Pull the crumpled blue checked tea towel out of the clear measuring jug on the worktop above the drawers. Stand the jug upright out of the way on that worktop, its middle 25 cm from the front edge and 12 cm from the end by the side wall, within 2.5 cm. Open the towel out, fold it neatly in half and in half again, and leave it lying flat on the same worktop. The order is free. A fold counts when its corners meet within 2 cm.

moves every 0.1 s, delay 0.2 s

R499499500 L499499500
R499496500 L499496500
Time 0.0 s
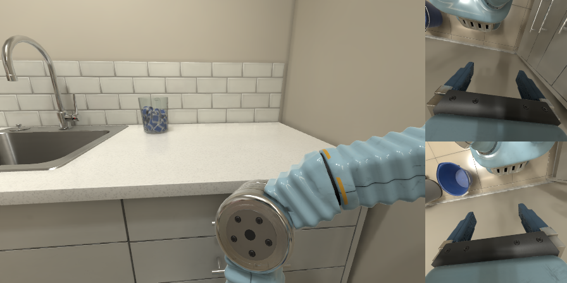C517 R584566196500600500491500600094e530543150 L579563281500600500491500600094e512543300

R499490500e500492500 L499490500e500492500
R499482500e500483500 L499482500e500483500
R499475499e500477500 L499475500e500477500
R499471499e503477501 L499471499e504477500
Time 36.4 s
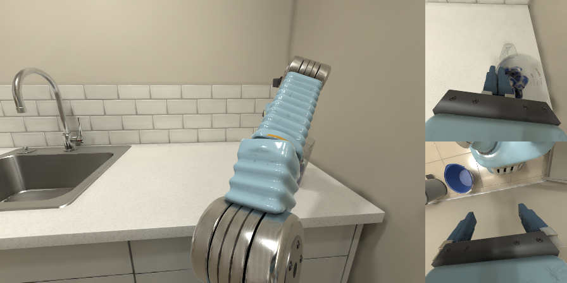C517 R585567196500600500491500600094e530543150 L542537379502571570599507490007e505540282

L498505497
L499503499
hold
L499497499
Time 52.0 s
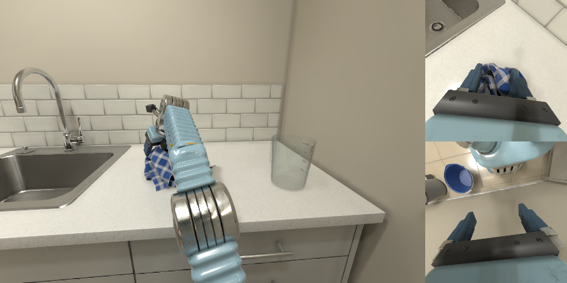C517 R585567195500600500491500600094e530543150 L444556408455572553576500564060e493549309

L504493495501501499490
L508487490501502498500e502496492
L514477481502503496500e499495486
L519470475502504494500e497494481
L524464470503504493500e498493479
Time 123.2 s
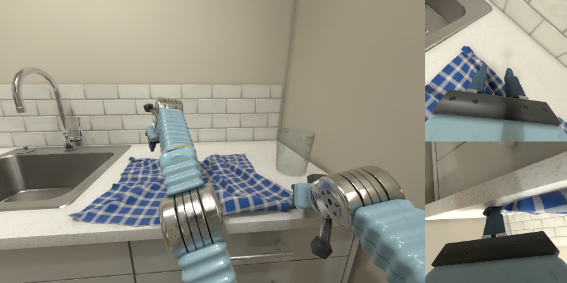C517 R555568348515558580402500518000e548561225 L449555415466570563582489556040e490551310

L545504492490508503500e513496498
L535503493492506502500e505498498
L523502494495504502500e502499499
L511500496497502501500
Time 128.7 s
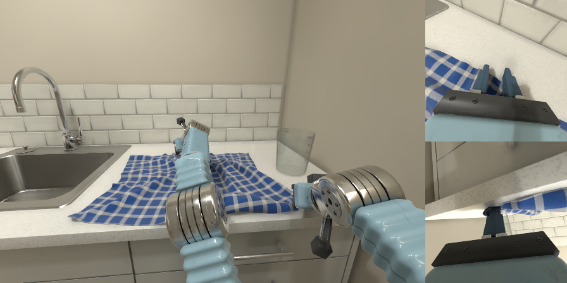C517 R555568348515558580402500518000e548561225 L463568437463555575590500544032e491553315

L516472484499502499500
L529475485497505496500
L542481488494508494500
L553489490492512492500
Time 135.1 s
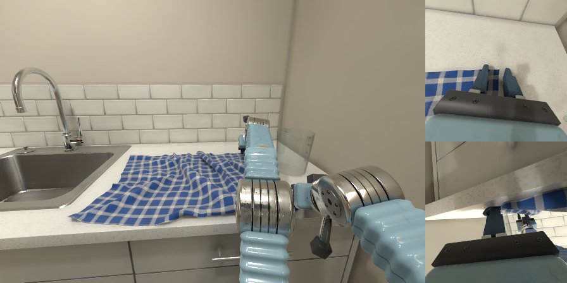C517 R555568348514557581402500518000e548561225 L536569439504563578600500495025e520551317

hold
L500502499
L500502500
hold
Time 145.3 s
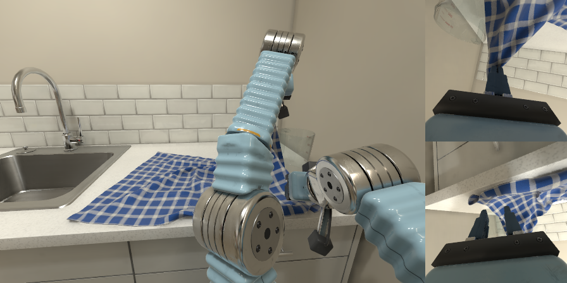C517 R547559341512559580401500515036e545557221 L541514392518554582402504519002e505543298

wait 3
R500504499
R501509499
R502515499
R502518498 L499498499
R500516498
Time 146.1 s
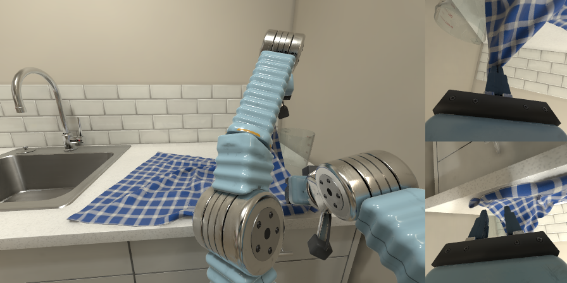C517 R548562341512559580401500515036e546556219 L541514392518554582402504519002e505543298

R500510498
hold
R500500499
Re502503503
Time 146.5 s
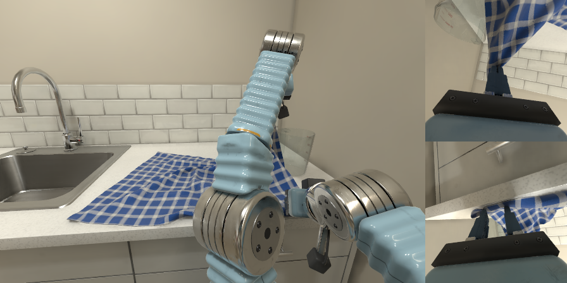C517 R548568341512559580401500515036e548555217 L541514392518554582402504519002e505543298

hold
hold
hold
hold
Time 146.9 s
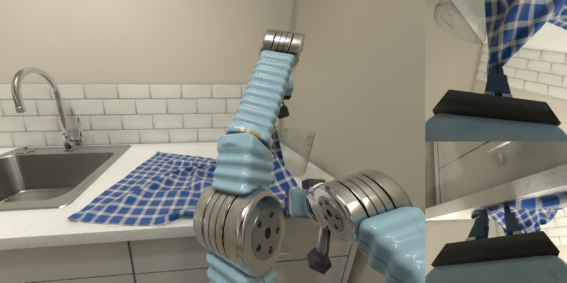C517 R548567341512559580401500515036e548556218 L541514392518554582402504519002e506543298

R499499499
R499500500
R499500501
R500500502
R500500502
R500501502
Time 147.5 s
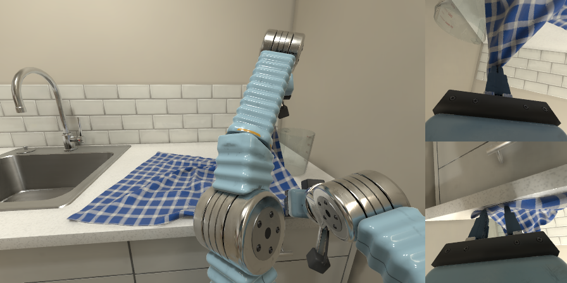C517 R548568342512559580401500515036e548556218 L541514392518554582402504519002e506543298

R499501502500500500490
R499502502500500500490
R499502501500500500490
R500502500500500500490
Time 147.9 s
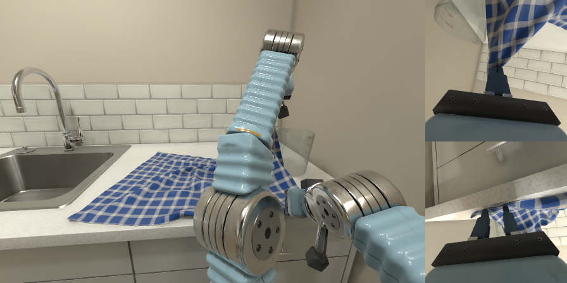C517 R548568343512559580401500515026e548557219 L541514392518554582402504519002e506543298

R500502500500500500490
R500502500499500500492
R500502501499500500494
hold
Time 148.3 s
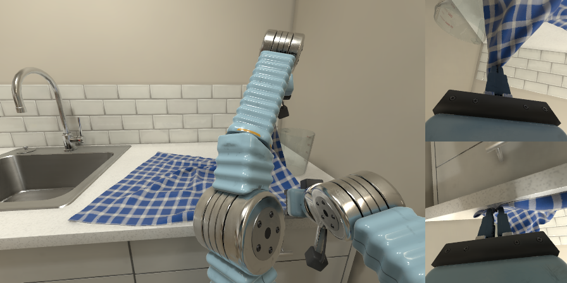C517 R548568343512558580401500515008e548557219 L541514392518554582402504519002e506543298

hold
hold
R499503500
hold
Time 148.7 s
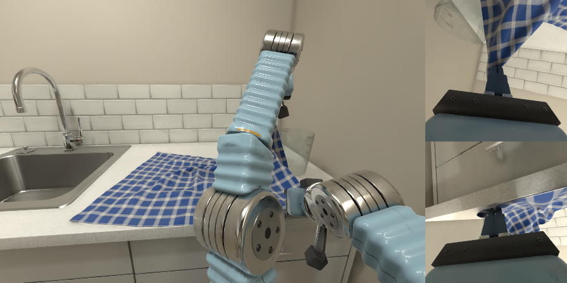C517 R548568343512558580401500515004e548557220 L541514392518554582402504519002e506543298

hold
hold
hold
R500503501
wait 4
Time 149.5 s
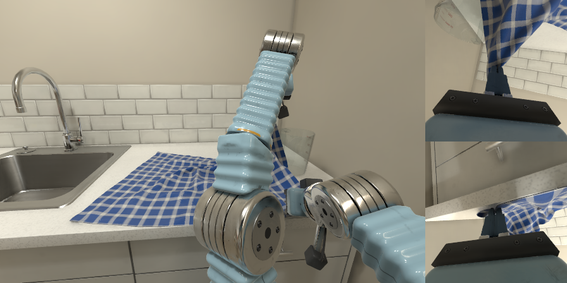C517 R548568343512558580401500515004e548557220 L541514392518554582402504519002e506543298

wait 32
R499499500500500500500
R499493499501500500500
R498480498503500499500
R497467495506500499500
R495459494508500499495
R494458494510499499500
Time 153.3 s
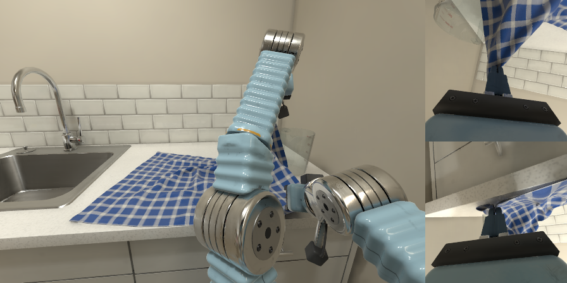C517 R548562343512555583401500515003e547556219 L541514392518554582402504519002e506543298

R495464495509499499500
R496474496506500499500
R498486498503500499500
hold
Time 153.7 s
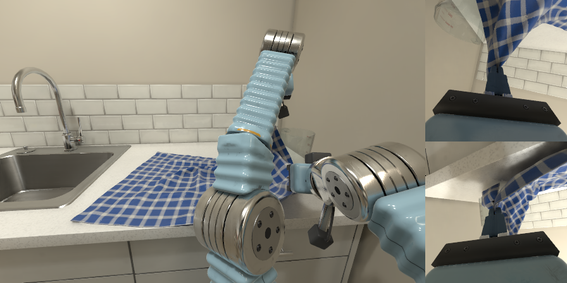C517 R546548341512545588401500514002e545554217 L541514392518554582402504519002e506543298

hold
hold
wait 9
R499498498500499498500
R499498498500498495500 L498498499
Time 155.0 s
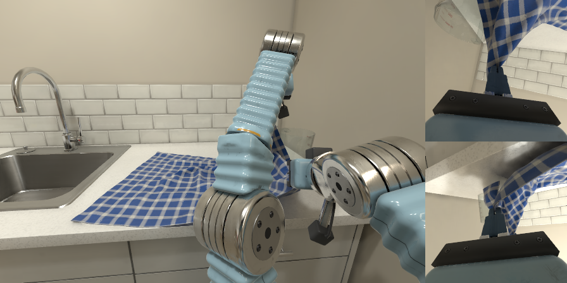C517 R546547341512545589401500514002e545554216 L541514392518554582402504519002e506543298

R500498499499495490500
R500498499498494487500 L497498499
R500498499498493485500 L497498499500500501500
R500498498498492483500 L496498499
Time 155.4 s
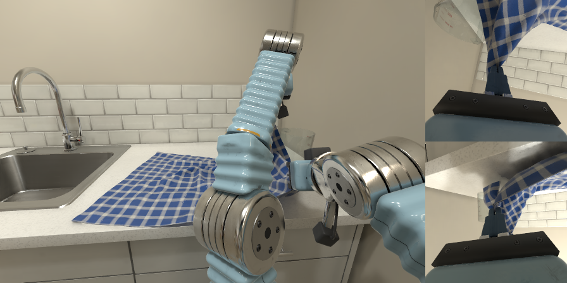C517 R546547341513544589401512508002e545554216 L540514392518554582402504519002e506543298

R500498498498491483500 L496498499
R500498498498491483500 L496499499
R500498499498492483500 L497498498
R501498499498492482500 L497498498501499501500
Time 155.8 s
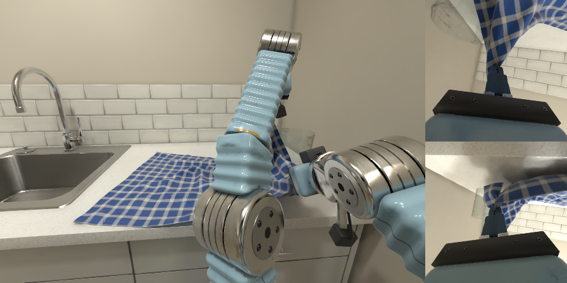C517 R547546341512544589406535496002e546554216 L539514392518554582402503519002e505543298

R501497499498492482500 L496498499
R501498498498492483500 L496498499
R500498498497492484500 L496498499
R499500498497492484500
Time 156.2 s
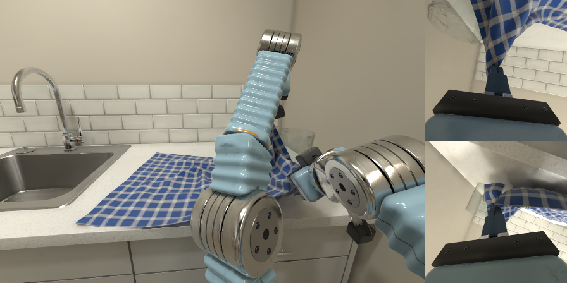C517 R547546341513544589419556485002e547554216 L538514392516553583402502518002e505543297

R496504499497493487500 L497498499500500501500
R494510499497494491500 L497498499
R491516498496496496500 L496498499
R488520498496498501500 L496498498
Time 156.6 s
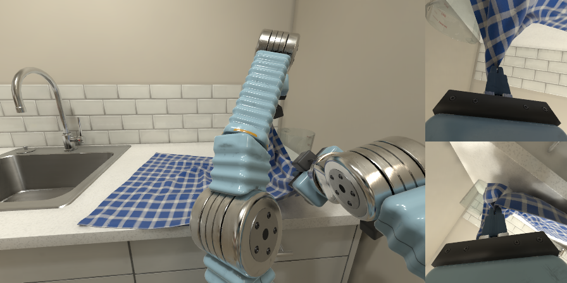C517 R546548341512545588432569474002e547555216 L537514392516554583402501518002e505543297

R486521498496501505500 L496498498
R487520498496502507500e502502503 L497498499500500501500
R489515498496502506500
R493510498498501505500 L498499499
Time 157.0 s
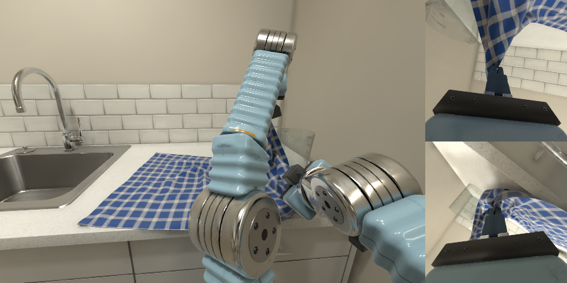C517 R541557340510551586429564470002e548554216 L536514392516554583402501518002e504543297

R495504499
R498500499500500501500
R499499499
hold
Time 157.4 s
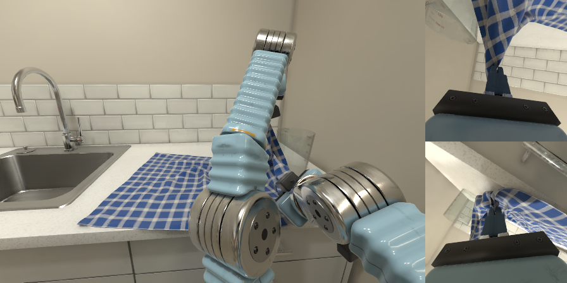C517 R540560340508553585426560470002e548555216 L535514392515554583402500518002e504543297

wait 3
R500496499500501501500 L499495501502501502500
R501493500501502502500 L499492505505502503500
R502490500503503504500 L499488510509503506500
R504486501504504506500 L498485513511504509500
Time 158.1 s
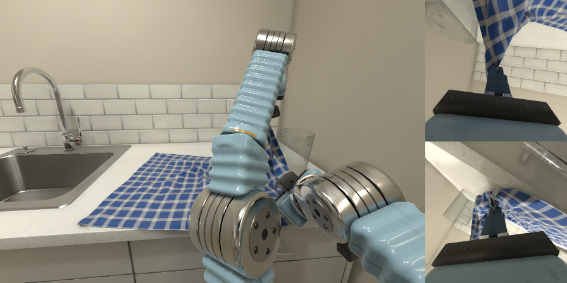C517 R540559340509553584425559471002e548555216 L535513393515553583402498519002e504543297

R505482501505505508500 L498481515513505511500
R505481502505506509500 L497480517514505511500
R505480501506507510500 L497479518515505512500
R505481500506507510500 L498479517515505513500
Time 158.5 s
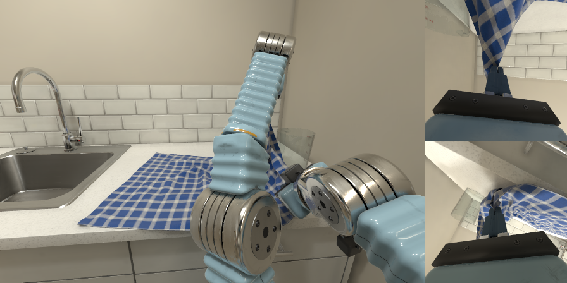C517 R542554341509549587418554478002e547555217 L535507399515542590404483523002e505543299

R505483500505506509500 L498479517515504513500
R504485500504505508500 L497480517515503513500
R502489500503504507500 L497481517515502513500
R501492499503503505500 L497481516515502513500
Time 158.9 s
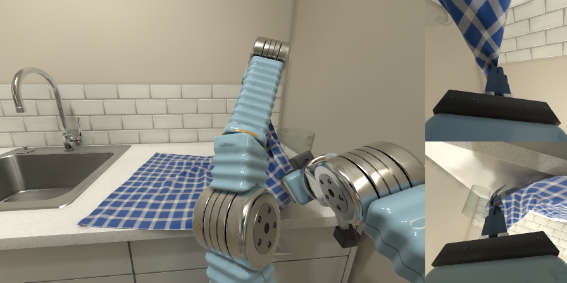C517 R544547342511544589411543489002e546555217 L534500406514526596411462524002e506544300

L498482514515501513500
R500497498 L498483514515501513500
L498483515515500514500
L498483514514499514500
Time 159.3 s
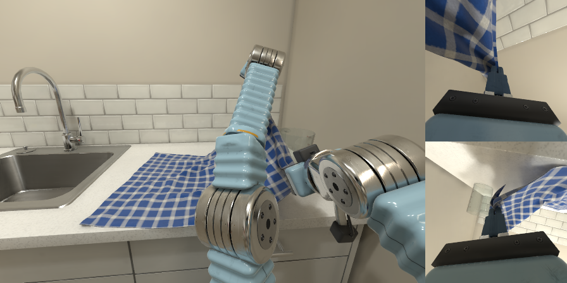C517 R544545342511542590408538494002e546554217 L534493413513508599420442516002e506544302

L498484513513499513500
L497485512513499512500
L498488509510499509500
L499492506507499506500
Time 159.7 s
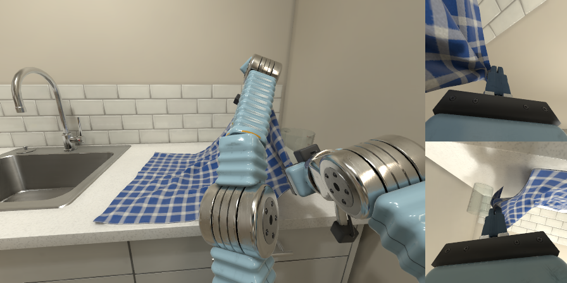C517 R545545342511542590408538494002e546554216 L533488420513492599433426503002e508545304

L499494502
hold
hold
hold
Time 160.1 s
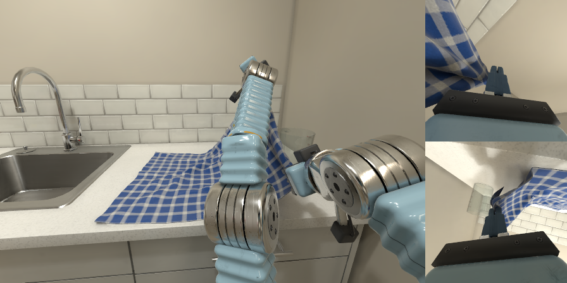C517 R545545342511542590408538494002e546554216 L533485422513485598438421496002e509545306

hold
hold
hold
hold
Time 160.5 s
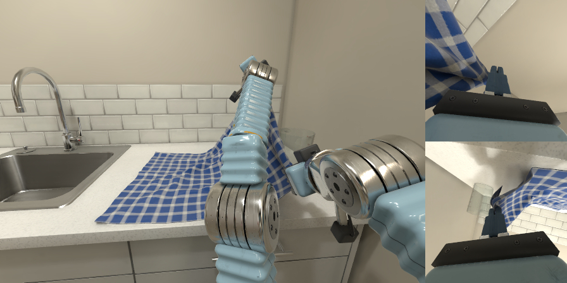C517 R545545342511542590408538494002e546554217 L533485422513485598438421496002e509545306

hold
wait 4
R500499499500499498500
R501499499499498495500 L499499498
R503500499499495492500
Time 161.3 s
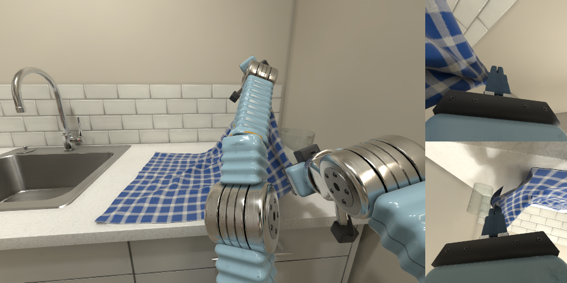C517 R545545342511542590408539493002e546554216 L533485422513485598438421496002e509545306

R505500499499492488500 L500499498499500500500
R506501498499490486500 L501499498
R505501498499490485500 L501500498499500500500
R506502498499490484500 L501500498
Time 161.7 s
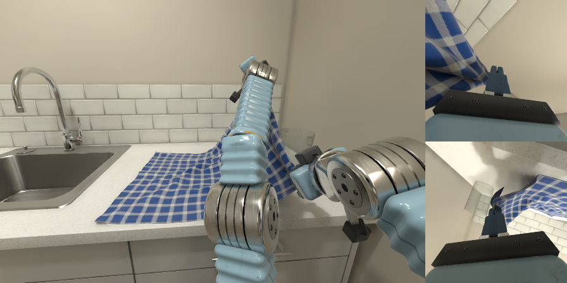C517 R547546342509542590416552484002e548555216 L533486422513486598438421497002e509545306

R506502498499490484500 L500499498499500500500
R506502498499490484500 L500499498
R505501498499489484500 L501500498499501500500
R506501498499489484500
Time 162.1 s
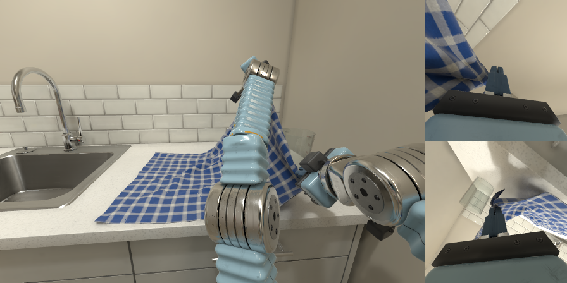C517 R549547341505542591433569472002e552556216 L534486422513487598438421498002e509545306

R506502498499490484500 L501499498
R507502498499490484500 L500499497499500499500
R505502498499490484500 L500500497
R507502498498490484500 L500500498499500500500
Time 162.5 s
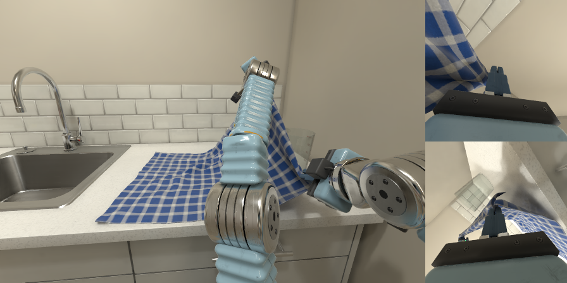C517 R552548341501542591455581463002e556558216 L535487422514488598438421499002e509545305

R506502499498490484500 L500500498499500500500
R506502499499489484500 L500499498
R505501498499490484500 L500499498499501500500
R506502498499490485500 L501499498
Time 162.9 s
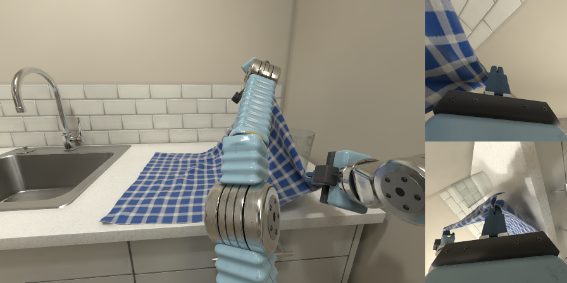C517 R555550341498545589480587456002e559560217 L535487421514490599438422501002e509545305

R505502498499491486500
R504501498499493489500 L500499498
R501500498499496493500 L499499498500500499500
R500499498500498496500
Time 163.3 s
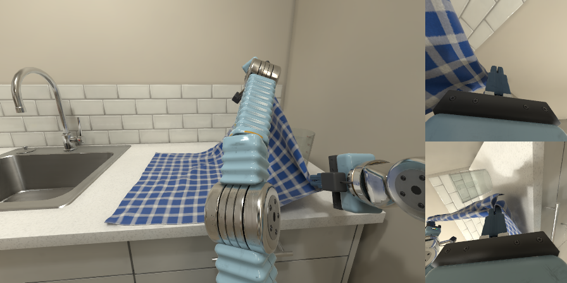C517 R557551341496546588502589454002e560562218 L536488421515491598438421502002e509545305

hold
hold
hold
R499499499
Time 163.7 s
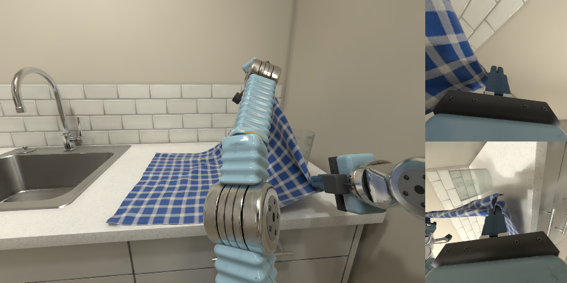C517 R557551341496547588506588454002e561562218 L535488421515491598438422502002e509545305

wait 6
R500502499499500500500 L499501498498500501500
R500507499 L498506498496500501500
R501514499499500500500 L498513499493500501500
R501519498498500500500 L498518499490499501500
R499521498498499500500e511505497 L497522499488499502500
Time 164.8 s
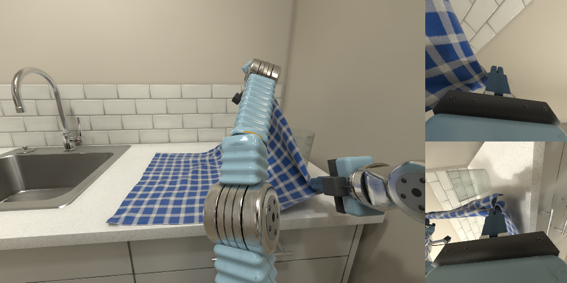C517 R558554341496547588506588453002e562562218 L535491421515496599439421506002e508545305

R494520498498498499500 L496522498489499502500
R486517498498496499500 L494518499491499502500
R479512498498495500500 L492512499493499501500
R475509498498496502500 L492507500496499501500
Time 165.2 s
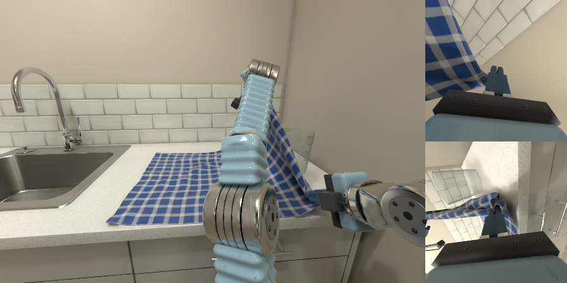C517 R556563341494550587507587451002e565563216 L534500421513511599441421517002e508545305

R473507498498497504500 L491504500497498501500
R472505498497499508500 L490503500498498501500
R474504498496501513500 L490502500498498501500
R478503497495504516500 L490502500
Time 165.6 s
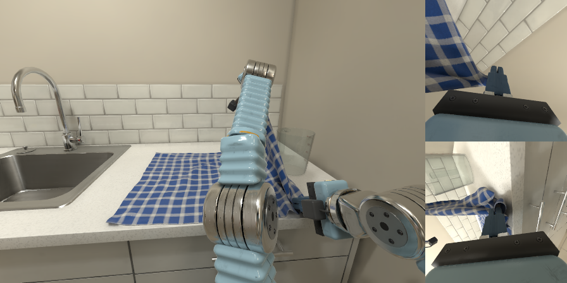C517 R546566340487552585504586449002e564563216 L531503422511516598441421520002e508545306

R484501497495507517500 L491502499499499501500
R489500498495509517500 L490502499498498501500
R493500498495509517500 L490503500498498501500
R496500498495509516500 L492503501498498501500
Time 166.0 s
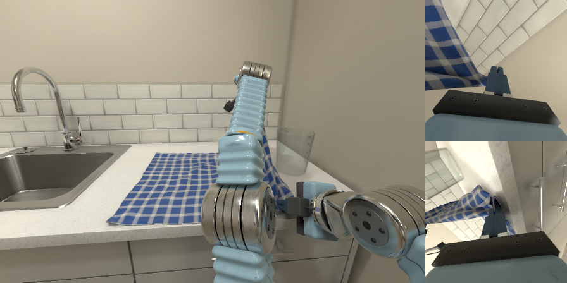C517 R539567340483553583480580444002e562562217 L527504422509518598442421520002e508545305

R496499498496509515500 L492502500
R496499499497507511500 L494500499
R497499499497505507500 L495499499
R498499499498502504500 L497499499499500500500
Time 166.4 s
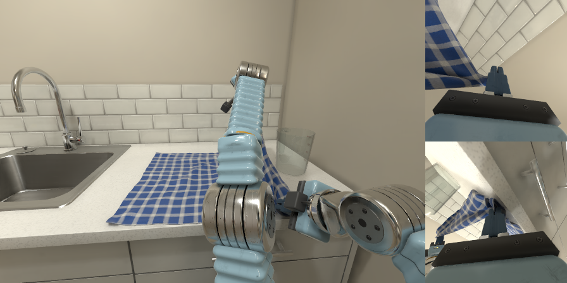C517 R538567340481554582458571444002e561561217 L525506423507520598443421520002e507545305

hold
R499499498500500500500
hold
hold
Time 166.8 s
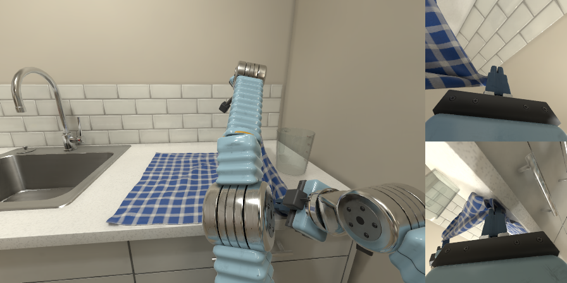C517 R537567340481554582454569444002e560561217 L524506423507521598443421521002e508545306

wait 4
R499499499499501502500
R499499499499503505500
R499499499498507509500
R498499499497509512500
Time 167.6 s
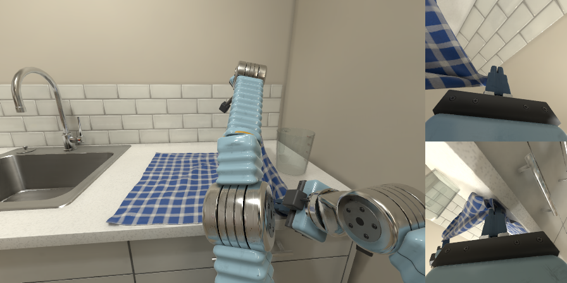C517 R537567340481554582452567444002e560561217 L524506423507521598443421521002e508545306

R497499499496511514500
R497499498496511515500
R498498498496512516500
R498498498496512516500
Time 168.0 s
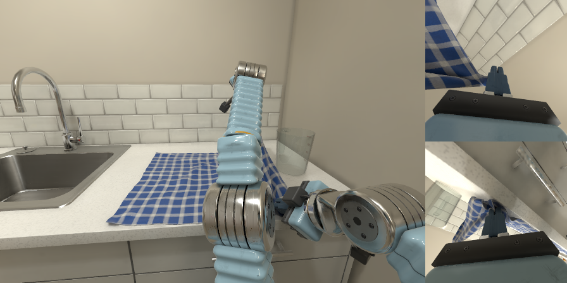C517 R537567340483554582434555449002e558559216 L524506423507521598443421521002e508545306

R498498499496512516500
R497499499496511516500
R498498499496511516500e498500502
R498498498496511516528
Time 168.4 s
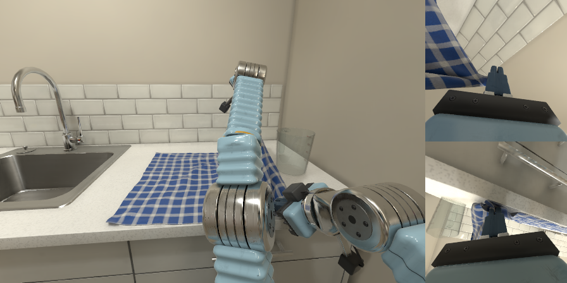C517 R536567340484555582416536459002e556558216 L524506423507521598443421521002e508545306

R498498498497510513500
R498498499498508510500
R498496498499505506500
R500494497499504504500
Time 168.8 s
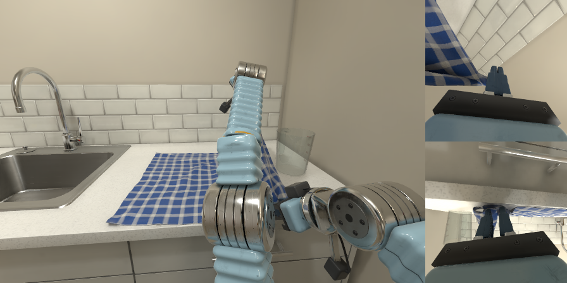C517 R535567340484556582406516471030e555557216 L524506423507521598443421521002e508545306

R502488494499505505500
R504481490499508507500 L500499498
R509478481498512507500 L503501497499500498500
R515479471497514506500 L508503495497500496500
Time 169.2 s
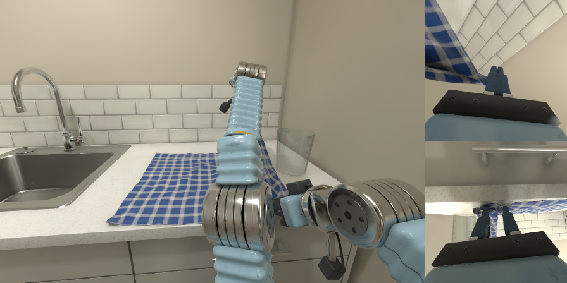C517 R536564338486556582403508478030e553556214 L524506423507521598443421521002e508545306

R522484460496515505500 L515507492495501493500
R527490453495514503500 L520510490493501490500
R529494449494514501500 L522512487491501488500
R530496446493514501500 L522513485489501486500
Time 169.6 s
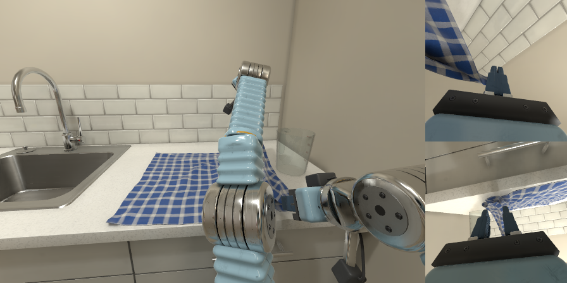C517 R543557326497558581400499497030e551549201 L529508421509525596437426525002e508545305

R531496446493514501500 L518511480488499486500
R531496446493514501500 L514508476488498487500
R530495446493514501500 L512507473488498488500
R530495445493514501500 L511507473488497488500
